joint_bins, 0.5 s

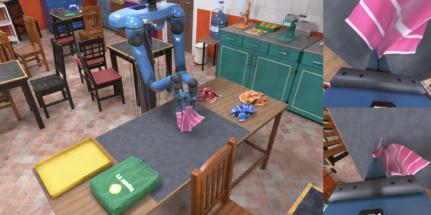R joints 1 23 104 0 -108 -90, 604 -221 1016, 32 0 -95, -95 0 -32, 2. L joints -27 14 90 -1 -101 161, 482 11 854, 5 -1 -100, -73 -69 -3, 6. Torso joints 720. Base. Camera 1609 -1225 1981, -65 52 -56, 65 76 -3

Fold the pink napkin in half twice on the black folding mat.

128 128 128 128 128 128 6 128 128 128 128 128 128 16 128 128 128 128
